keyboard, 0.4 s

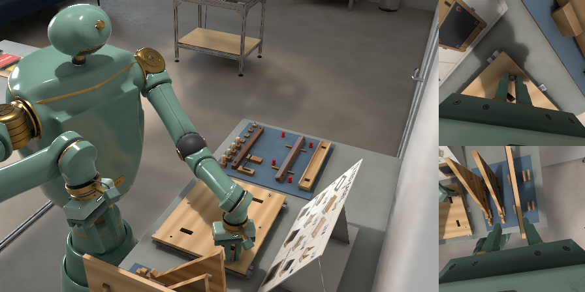R -224 723 696, 23 97 -12, -40 -2 -92, 45. L 60 988 893, 0 100 1, -99 0 -15, 16. Base. Camera 1037, 1 56 83, 100 -2 0

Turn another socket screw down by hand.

L> s1 x7
